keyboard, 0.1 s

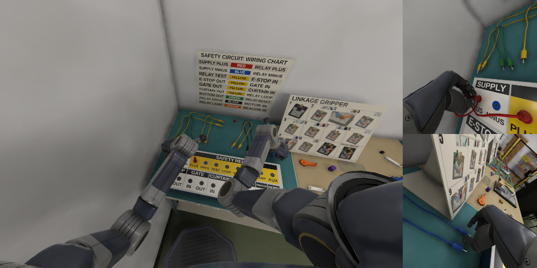R 389 682 403, 1 100 8, 99 0 -13, 12, tips 15 28 124, 15 66 125, 6 44 74, -10 40 66, -22 39 60. L -135 629 374, -15 99 -6, 55 3 -84, 0, tips 14 -39 124, 24 -54 126, 6 -54 125, -10 -41 60, -22 -40 54. Base. Head -11 52. Camera 707, 0 78 62, 100 0 0

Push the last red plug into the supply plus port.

R> f4 x1 thumb 0 2 0 index 0 -1 0 L> r1 z16 thumb 0 2 1 index -1 -2 0 ring 0 1 2 little 0 1 2
